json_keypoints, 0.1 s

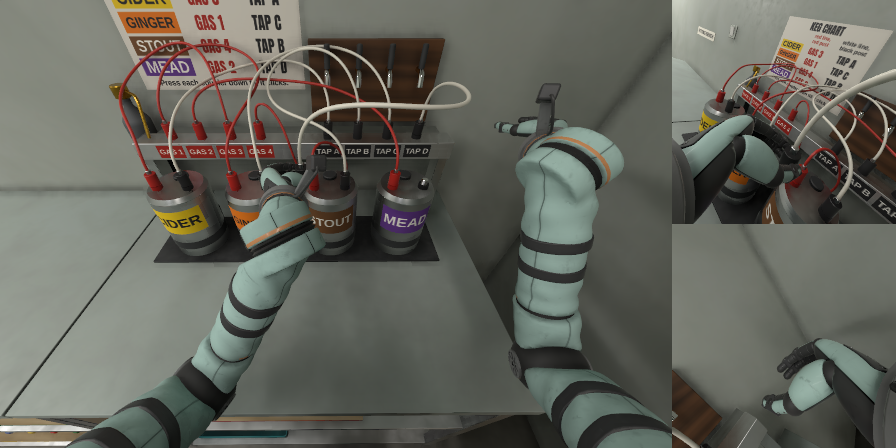R 639 -319 351, 95 23 -22, 24 -97 -1, 34, tips 13 16 105, 18 63 105, 3 63 105. L 576 60 291, 84 -45 -31, -48 -88 -2, 17, tips 13 -25 104, 18 -55 105, 4 -55 105. Base. Head 0 32. Camera 195 -1 535, 72 0 -70, 0 -100 0
{"right": {"points": [525.1, -347.3, 377.6, 632.2, -292.9, 350.9, 645.2, -345.6, 350.6], "thumb": [12.9, 15.9, 104.7], "index": [17.7, 62.7, 105.1], "middle": [3.4, 62.9, 105.1]}, "left": {"points": [476.1, 114.0, 329.1, 567.6, 43.8, 291.1, 585.4, 76.6, 291.7], "thumb": [13.0, -25.0, 104.2], "index": [17.9, -54.6, 105.1], "middle": [3.7, -55.3, 104.9]}, "base": [0.0, 0.0, 0.000], "head": [-0.001, 0.557]}

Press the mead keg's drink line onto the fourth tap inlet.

{"right": {"points": [525.2, -347.3, 377.5, 632.3, -293.0, 350.8, 645.2, -345.5, 350.5], "thumb": [13.3, 16.2, 104.8], "middle": [3.5, 63.5, 105.0]}, "left": {"points": [476.0, 114.0, 329.2, 571.0, 50.3, 291.2, 581.7, 70.0, 291.5], "thumb": [14.4, -38.0, 100.1], "index": [17.5, -46.7, 103.0], "middle": [3.5, -49.6, 103.2]}, "base": [-0.1, 0.1, 0.000], "head": [-0.002, 0.558]}
